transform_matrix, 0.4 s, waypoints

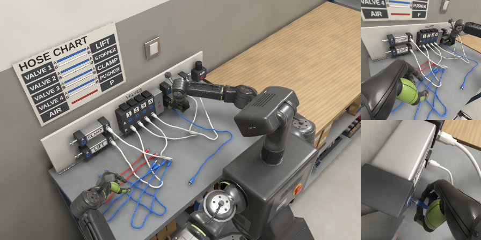R 670 -137 36, 36 40 -84, 0 -90 -43, 3, tips 18 34 106, 19 58 108, 6 46 62, -10 43 55, -22 42 51. L 362 343 184, -17 -65 -74, -97 26 0, 14, tips 15 -27 125, 15 -68 125, 6 -44 75, -10 -40 66, -21 -39 59. Base. Camera -284 616 1147, 55 -46 -70, -67 -74 -4
right matrix: 0.933 0.001 0.360 0.670 -0.152 -0.905 0.397 -0.137 0.327 -0.426 -0.844 0.036; gripper: 0.003; thumb: 0.018 0.034 0.106; index: 0.019 0.058 0.108; middle: 0.006 0.046 0.062; ring: -0.010 0.043 0.055; little: -0.022 0.042 0.051
left matrix: -0.191 -0.966 -0.175 0.362 -0.715 0.259 -0.650 0.343 0.673 0.000 -0.740 0.184; gripper: 0.014; thumb: 0.015 -0.027 0.125; index: 0.015 -0.068 0.125; middle: 0.006 -0.044 0.075; ring: -0.010 -0.040 0.066; little: -0.021 -0.039 0.059
base: 0.000 0.000 0.000

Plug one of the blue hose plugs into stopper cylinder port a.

right matrix: 0.932 0.001 0.363 0.673 -0.153 -0.905 0.397 -0.137 0.329 -0.426 -0.843 0.041; gripper: 0.000; thumb: 0.020 0.048 0.099; index: 0.022 0.044 0.098; middle: 0.006 0.045 0.062; ring: -0.010 0.044 0.055; little: -0.021 0.041 0.051
left matrix: -0.191 -0.966 -0.175 0.362 -0.715 0.259 -0.650 0.344 0.673 0.001 -0.740 0.184; index: 0.015 -0.067 0.126; ring: -0.010 -0.041 0.066; little: -0.021 -0.039 0.060
